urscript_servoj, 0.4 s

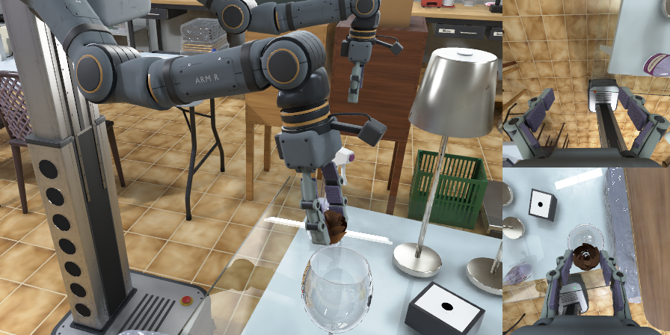R joints 43 20 62 13 -89 7, 665 -398 277, 29 -9 -95, -29 -96 0, 47. L joints 50 0 53 0 -103 0, 642 216 260, 0 0 -100, 0 -100 0, 106. Torso joints 876. Camera 711 -912 636, -26 84 -48, 95 30 0
servoj([0.7494, 0.3482, 1.0865, 0.2271, -1.5507, 0.1259]) # right
rq_move(142) # right
servoj([0.8656, -0.0015, 0.9284, -0.0026, -1.7913, 0.0004]) # left
rq_move(0) # left
set_torso([0.876])

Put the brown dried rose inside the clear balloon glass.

servoj([0.8160, 0.3280, 0.9343, 0.1968, -1.4545, 0.0987]) # right
rq_move(156) # right
